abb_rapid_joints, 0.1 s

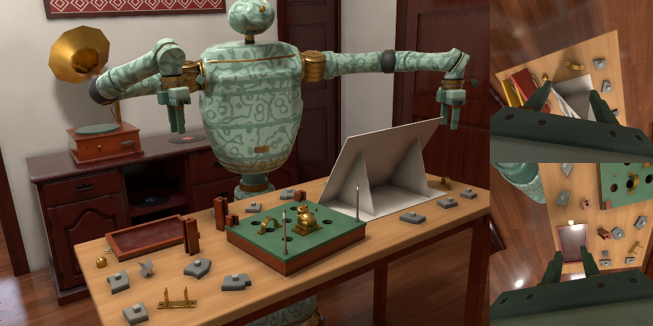R joints 88 68 -62 121 150 -138 -6, 391 -317 318, 1 0 -100, 92 38 1, 34. L joints 72 88 -64 81 126 -111 -77, 382 614 229, -1 -1 -100, 96 -28 -1, 72. Torso joints 340. Base. Camera 1593 -398 555, -93 21 -29, 24 97 -6
T_ROB_R: MoveAbsJ [88.1,67.7,-62.3,121.3,149.9,-138.2,-5.9], vmax, fine, tool0;
T_ROB_R: g_MoveTo 33.5;
T_ROB_L: MoveAbsJ [72.0,88.0,-64.5,81.5,125.5,-111.3,-76.6], vmax, fine, tool0;
T_ROB_L: g_MoveTo 72.0;
Set_torso [339.7];
Set_base [0.0,0.0,0.0];

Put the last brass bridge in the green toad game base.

T_ROB_R: MoveAbsJ [89.4,68.4,-63.4,121.4,150.7,-138.2,-6.2], vmax, fine, tool0;
T_ROB_L: MoveAbsJ [66.1,87.1,-68.3,80.3,119.1,-97.2,-84.8], vmax, fine, tool0;
T_ROB_L: g_MoveTo 71.4;
Set_base [0.1,0.1,0.0];
